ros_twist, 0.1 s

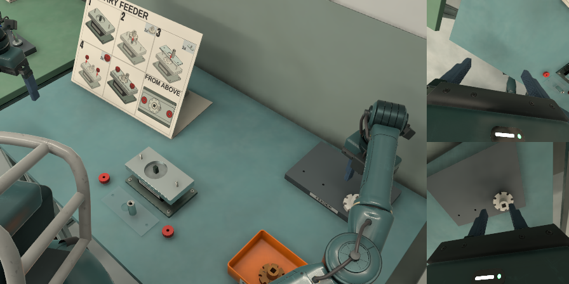R 554 -460 91, 0 0 -100, -51 -86 0, 47. L 473 396 179, 0 0 -100, 0 -100 0, 110. Base. Camera -117 -350 874, 63 23 -74, 35 -94 0

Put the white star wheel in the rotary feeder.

right_twist: {linear: {x: -0.043, y: -0.031, z: -0.044}, angular: {x: 0.00, y: 0.00, z: 0.39}}
right_gripper: {position: 0.049}
left_twist: {linear: {x: 0.000, y: 0.000, z: 0.000}, angular: {x: 0.00, y: 0.00, z: 0.00}}
left_gripper: {position: 0.110}
cmd_vel: {linear: {x: 0.000, y: 0.000}, angular: {z: 0.00}}
